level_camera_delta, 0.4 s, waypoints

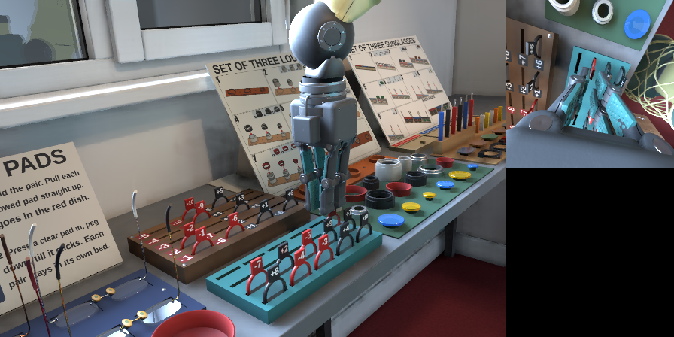R 90 244 620, 0 100 0, 70 0 -71, 13. Camera 294, -2 30 96, 100 8 0

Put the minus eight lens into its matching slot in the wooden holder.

R500512500500500500500
